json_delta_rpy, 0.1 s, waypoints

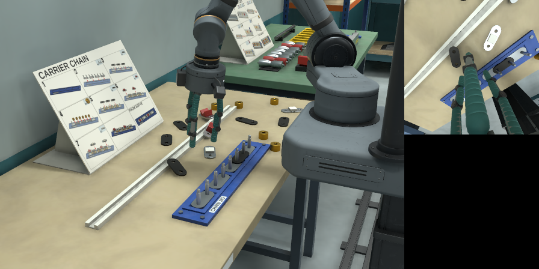R 431 -27 943, 10 0 -99, 2 -100 0, 66. Base. Camera -92 1107 1471, 38 -84 -39, -91 -41 0

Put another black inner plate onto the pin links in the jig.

{"arm": {"position": {"x": 34.7, "y": 32.7, "z": -19.0}, "rotation": {"roll": -1.4, "pitch": -2.5, "yaw": 11.5}}}
